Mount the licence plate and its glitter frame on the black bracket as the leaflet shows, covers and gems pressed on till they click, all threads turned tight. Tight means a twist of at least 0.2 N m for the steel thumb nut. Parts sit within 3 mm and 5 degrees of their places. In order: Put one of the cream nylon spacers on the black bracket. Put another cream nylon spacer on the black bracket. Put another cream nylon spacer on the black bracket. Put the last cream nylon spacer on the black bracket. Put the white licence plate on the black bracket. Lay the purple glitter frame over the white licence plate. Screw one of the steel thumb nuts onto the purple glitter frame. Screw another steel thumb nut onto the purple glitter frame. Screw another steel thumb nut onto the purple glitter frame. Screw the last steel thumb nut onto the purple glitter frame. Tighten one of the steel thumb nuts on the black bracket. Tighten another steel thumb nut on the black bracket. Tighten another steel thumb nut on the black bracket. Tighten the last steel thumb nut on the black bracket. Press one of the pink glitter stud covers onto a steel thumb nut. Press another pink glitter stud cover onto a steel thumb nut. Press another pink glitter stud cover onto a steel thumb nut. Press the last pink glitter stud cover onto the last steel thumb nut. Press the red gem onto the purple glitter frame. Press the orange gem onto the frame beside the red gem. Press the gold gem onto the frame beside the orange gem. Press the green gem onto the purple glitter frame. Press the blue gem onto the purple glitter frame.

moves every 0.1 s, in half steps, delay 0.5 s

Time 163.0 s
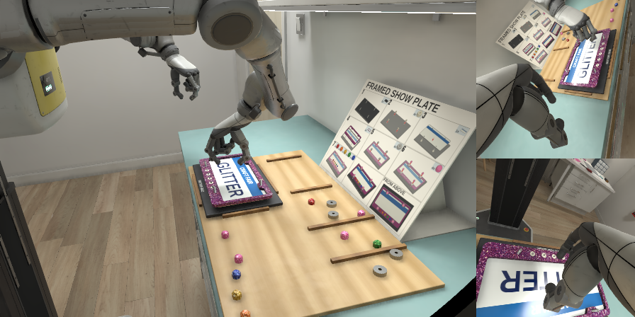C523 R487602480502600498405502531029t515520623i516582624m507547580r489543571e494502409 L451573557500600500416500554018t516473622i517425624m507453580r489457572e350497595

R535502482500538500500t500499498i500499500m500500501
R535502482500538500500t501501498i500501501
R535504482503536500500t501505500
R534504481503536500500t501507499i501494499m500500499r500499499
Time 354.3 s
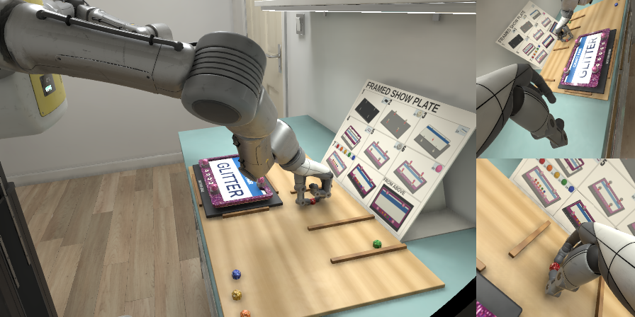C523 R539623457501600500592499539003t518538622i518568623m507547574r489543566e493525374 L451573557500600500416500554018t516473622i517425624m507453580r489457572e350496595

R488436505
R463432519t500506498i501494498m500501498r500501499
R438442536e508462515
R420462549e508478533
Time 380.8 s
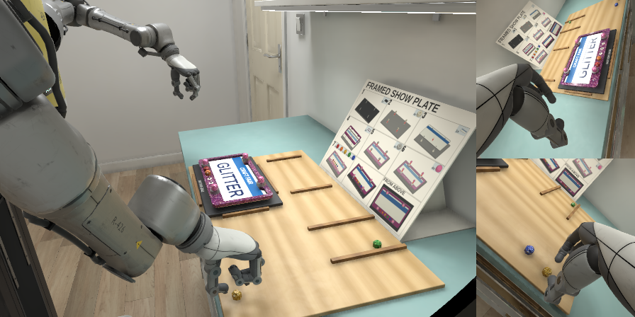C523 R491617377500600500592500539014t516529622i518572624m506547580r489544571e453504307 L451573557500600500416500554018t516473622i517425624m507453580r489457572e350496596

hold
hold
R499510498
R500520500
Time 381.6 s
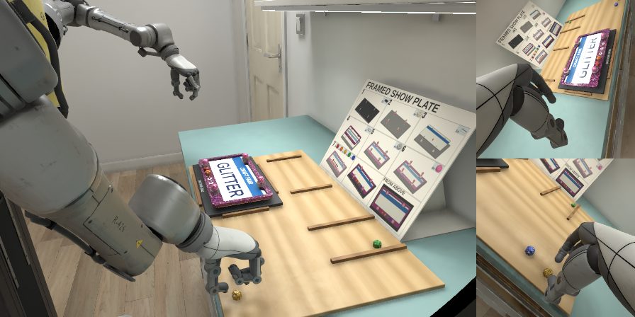C523 R491617378500600500592499538014t516529622i518572624m506547580r489544571e453505307 L451573557500600500416500554018t516473622i517425624m507453580r489457572e350496595

hold
hold
Rt500502500i500499500
Rt501505500i501496500
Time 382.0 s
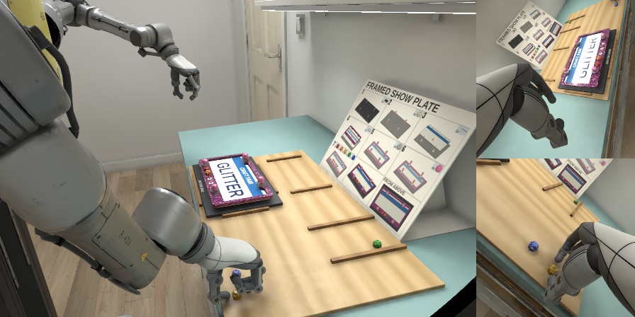C523 R491622378501600501592499538014t516529622i518572624m506547580r489544571e454509308 L451573557500600500416500554018t516473622i517425624m507453580r489457572e350496596

hold
Rt501505500i501496500
Rt501505500i500495500
Rt501505500
Rt501504500i500495500
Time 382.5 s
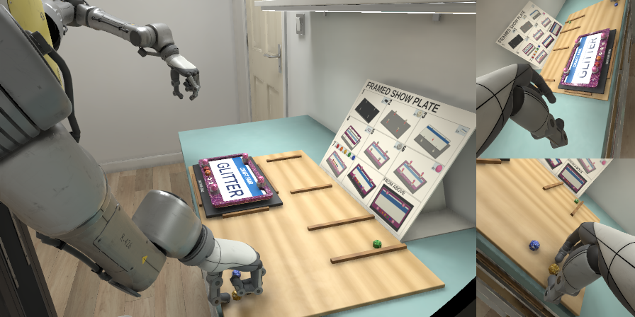C523 R491623378501600501592499538013t516530622i518572623m506547580r489544571e454510308 L451573557500600500416500554018t516473622i517425624m507453580r489457572e350496596

Rt500501499i500498499
Rt500503499i501495498m500500498r500500498
Rt500506498i501493497m500500496r500500497
Rt500506498r500500497
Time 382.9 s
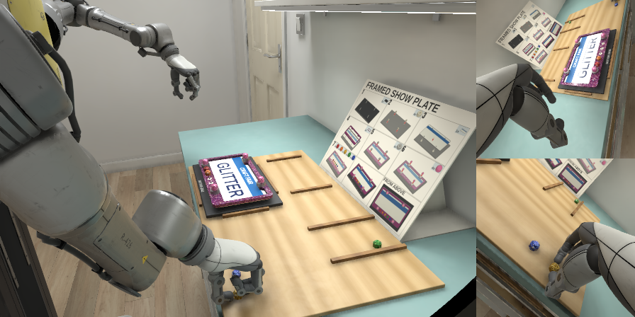C523 R491622378501600501592499538005t517537622i518569624m506547580r489544571e454510308 L451573557500600500416500554018t516473622i517425624m507453580r489457572e350496595

Rt500506498i501493498m500500497r500500497
R499500498t500506498m500500497r500500497
Rt500506498m500500497r500500497
Rt500506498m500500497r500500497
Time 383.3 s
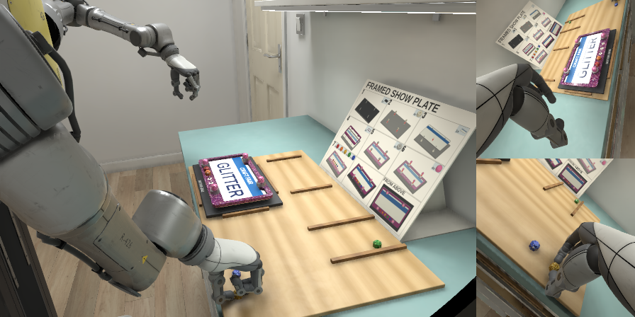C523 R491623378501600501592499538004t518538622i518568623m506547579r489544570e454510308 L451573557500600500416500554018t516473622i517425624m507453580r489457572e350496595

Rt500506498m500500497r500501497
R499494498
R497484500t500506498m501500497r500501497
R497462508e503472500
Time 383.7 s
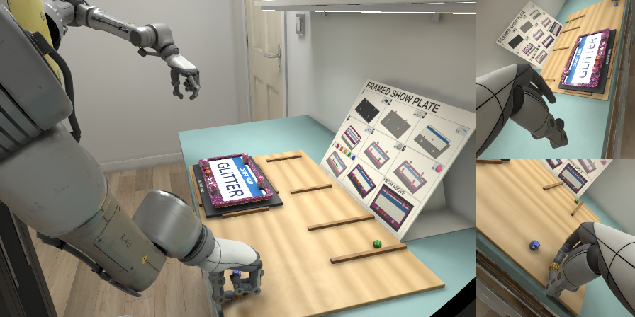C523 R491623378501600501592499538003t518538622i518568623m506547575r489544566e454510308 L451573557500600500416500554018t516473622i517425624m507453580r489457572e350496595

R494444521t500506498m500501497r500501498
R490446552
R482460585
R481476602e567528555
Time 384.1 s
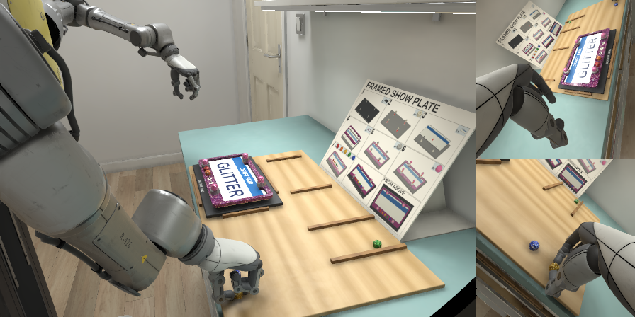C523 R491622378501600501592499538003t518538622i518568623m507547571r489545563e454509308 L451573557500600500416500554018t516473622i517425624m507453580r489457572e350496595

R482488607e578536570
R479492606e576542577 Le498510501
R478492605e571544584
R478490605e566546594
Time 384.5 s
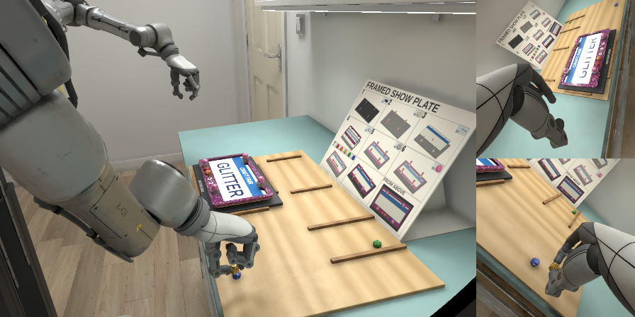C523 R490612386501600501592499538003t518538622i518568623m507548568r489546560e455504309 L450573557500600500416500554018t516473622i517425624m507453580r489457572e350496595

R479490606e563542599
R480492605e557538604
R480492605e549536611
R479492603e542530612
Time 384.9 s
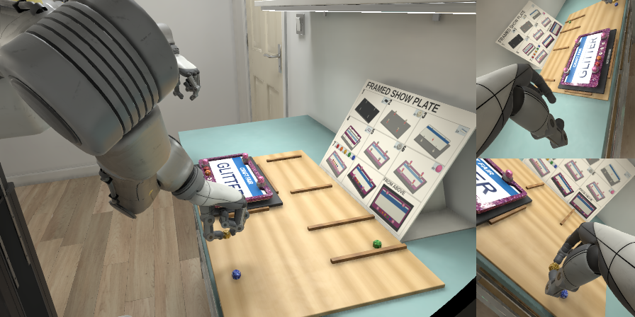C523 R486609409501600501592499538003t518538622i518568623m507548568r489546560e470511322 L451573557500600500416500554018t516473622i517425624m507453580r489457572e350497596

R479490603e532530615
R478490605e525528614
R479490603500500500500e517526610
R479490603e511518613
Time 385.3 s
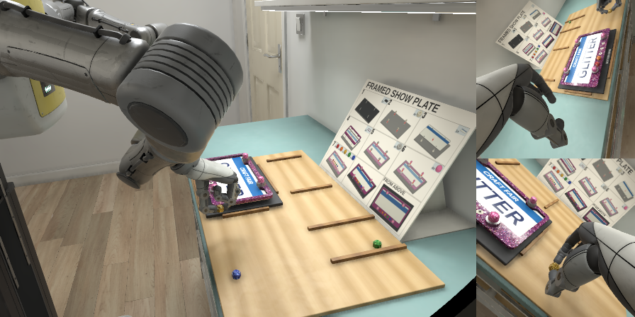C523 R481608432501600501592499538003t518538622i518568623m507548568r489546560e484520343 L451573557500600500416500554018t516473622i517425624m507453580r489457572e350497595

R479492603e506514609
R481494602t500506498m500501500r500501500e497514609
R481498597t500506498e491516599
R484514570t500506498e487522570
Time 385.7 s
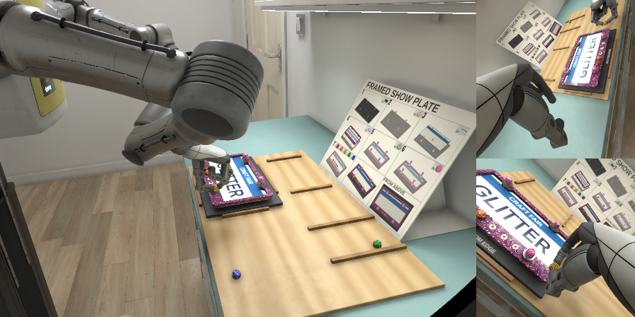C523 R477606455501600500592499538003t518538622i518568623m507548568r489546560e491527367 L451573557500600500416500554018t516473622i517425624m507453580r489457572e350497596

R490530540t500506498e487524540
R496524514t500506498
Rt500506498
Rt500506498
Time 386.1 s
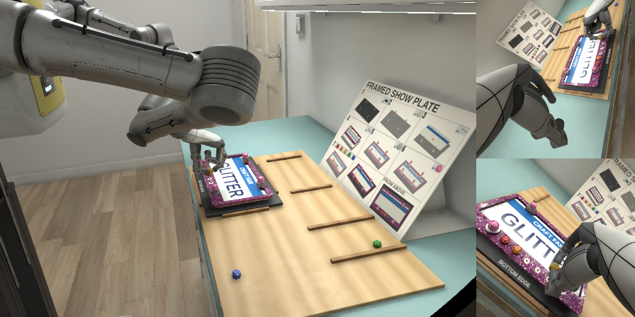C523 R473605478500600500592500538004t518538622i518568623m507549568r489546560e492530391 L451573557500600500416500554018t516473622i517425624m507453580r489457572e350497595

Rt500506498
Rt500506498
Rt500506498
R499498496t500506498
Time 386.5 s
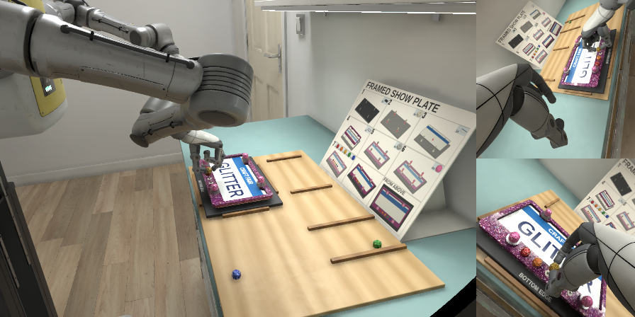C523 R471610486501600500592500538004t518538622i518568623m507549568r489547560e490535402 L451573557500600500416500554018t516473622i517425624m507453580r489457572e350497596

Rt500506498
R499498496t500506498
Rt500506498
Rt500506498
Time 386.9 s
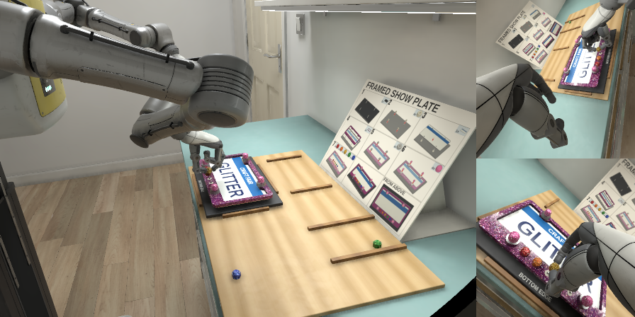C523 R471610486501600500592499538004t518538622i518568623m507549568r489547560e490535402 L451573557500600500416500554018t516473622i517425624m507453580r489457572e350497595

Rt500506498
R499502498t500506498
R497510500t500506498
R494514500t500506498
R496514498t500506498
R499512498t500506498
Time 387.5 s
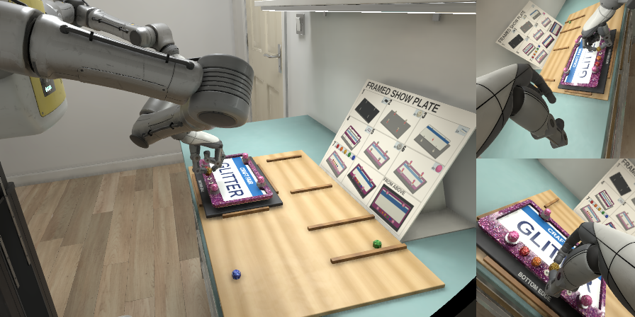C523 R471610486501600500592499538004t518538622i518568623m507549568r489547560e490535401 L451573557500600500416500554018t516473622i517425624m507453580r489457572e350497595

R499508498t500506498
R499504498t499506498
R497504497t499506498
R497504497t499506498
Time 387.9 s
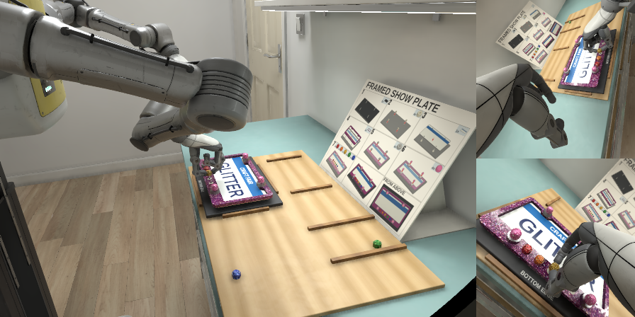C523 R471612486501600500592499538004t518538622i518568623m507549568r489547560e489536402 L451573557500600500416500554018t516473622i517425624m507453580r489457572e350497595

Rt499506498
Rt499506498
R499498498t499506498
Rt499506498
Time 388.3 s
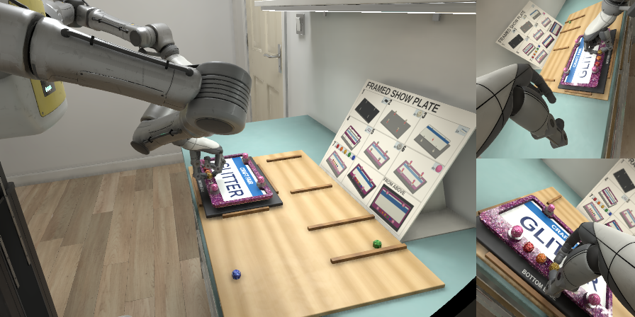C523 R471614486501600500592499538004t518538622i518568623m507549568r489547560e489538402 L451573557500600500416500554018t516473622i517425624m507453580r489457572e350497595

Rt500503499i501497499
Rt500501500i500499500
Rt500499500i500501500
hold
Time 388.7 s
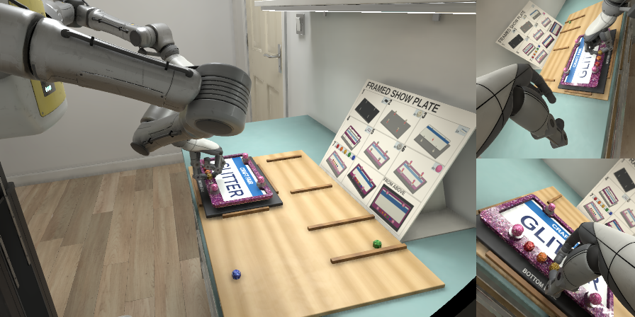C523 R471614486501600500592499538004t518538622i518568623m507549568r489547560e488538402 L451573557500600500416500554018t516473622i517425624m507453580r489457572e350497595

Rt500499500i500501500
Rt500499500i500501500
Rt499496500i499504500
hold
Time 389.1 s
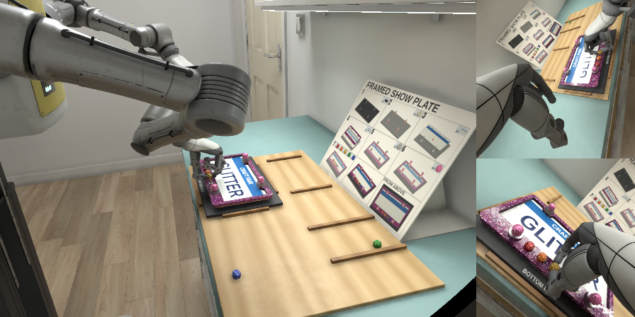C523 R471614486501600500592499538005t518537622i518568624m507549568r489547560e488538402 L451573557500600500416500554018t516473622i517425624m507453580r489457572e350497595

Rt499496500i499502500m500499504r500498504
Ri500499500m500499506r500497507
R500496497m500500506r500497507
R503492500t500499500m500500506r500499506
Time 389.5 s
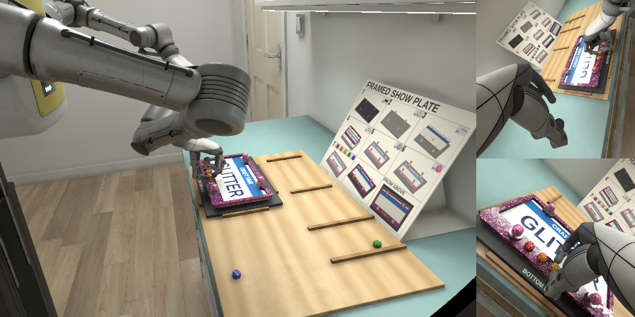C523 R471614486501600500592499538007t517536622i518570624m507549568r489547560e488538402 L451573557500600500416500554018t516473622i517425624m507453580r489457572e350497595

R503484500t500499500m500499506r500500504
R500472497m500499505e507480502
R499474496t500503500i500496500r500500502e507480502
Rt501505500i501495500r500500501
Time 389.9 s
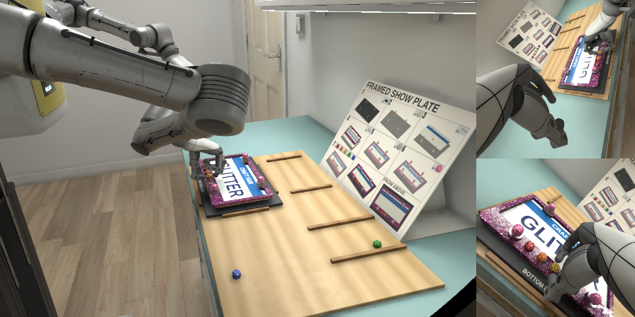C523 R471614486501600500592499538012t517532622i518572624m507548573r489544566e488538402 L451573557500600500416500554018t516473622i517425624m507453580r489457572e350497595

Ri501495500
R499500498t501505500i501495500
R499502498t501505500i501495500
Ri500495500
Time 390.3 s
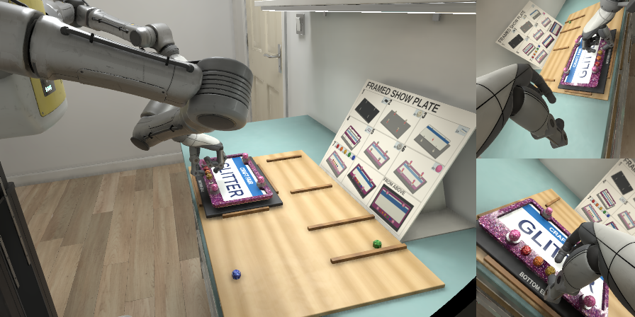C523 R471610486501600501592499538012t516531622i518572624m507547579r489544571e489536402 L451573557500600500416500554018t516473622i517425624m507453580r489457572e350497595

R497502497t501505500i500495500
R497502497498500501500t501504500i500495500
R500504497t501504500i501495499
R502508499t500502500i500497499
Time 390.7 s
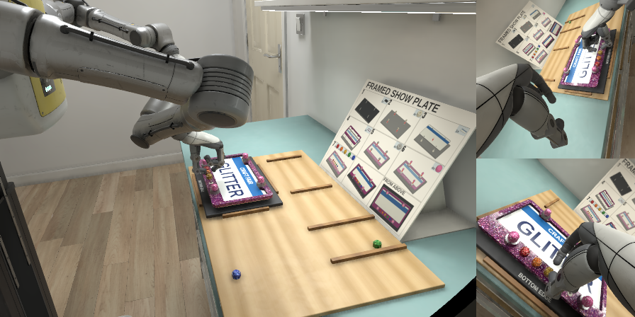C523 R472610486501600500592499538003t517537622i519565624m507547580r489543571e490535402 L451573557500600500416500554018t516473622i517425624m507453580r489457572e350497595

R499512498t500503499i500496498r500500499
R497516497t501508497i502492497m500500497r500500497
R496518495t501513495i502487494
Rt501513495i502488494m500500496r500500497
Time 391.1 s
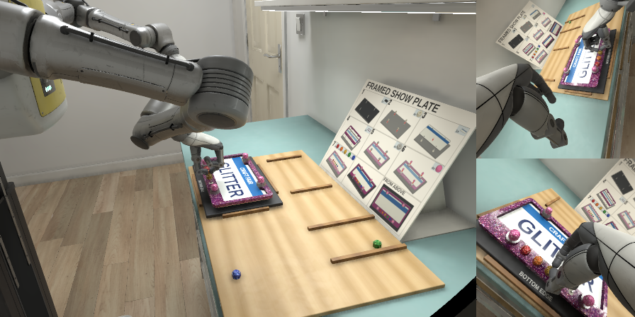C523 R471611486500600500592500538000t518542622i519559624m507547580r489543571e490535402 L451573557500600500416500554018t516473622i517425624m507453580r489457572e350497595

Rt501513496m500500497r500500497
Rt501512496m500500497r500500497
Rt501512496m500500497r500500497
R502498493t501510497i500491496r500500499
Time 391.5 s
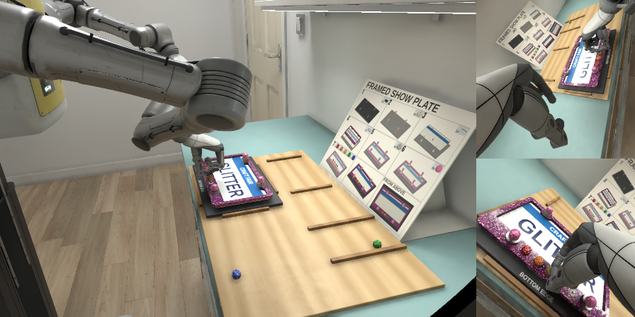C523 R472612486500600500592500538000t519544621i521556622m507547578r489544569e489536402 L450573557500600500416500554018t516473622i517425624m507453580r489457572e350497596

R508472488500502500500t499500500i499500499m500500502r500500502e509476492
R527456473t498488501i495513501m500500506r500500506
R553460451500504500500t497485501i494517501m500500507r500500506
R572478434500504500500t498487501
